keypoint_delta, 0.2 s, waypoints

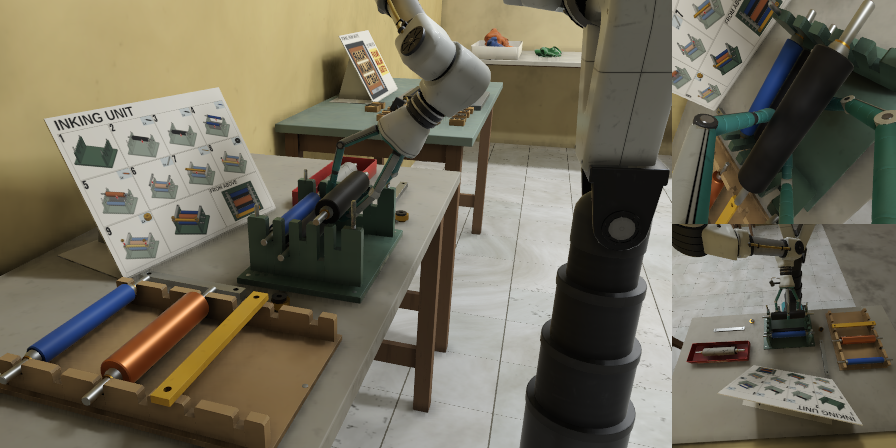R 5 334 975, -63 74 22, 71 67 -23, 65, tips 0 -18 200, 43 29 200, -39 27 200. Camera 457, 0 37 93, 100 0 0

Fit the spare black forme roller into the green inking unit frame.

R500507501509507497487488504t500512497i500493500m502490500
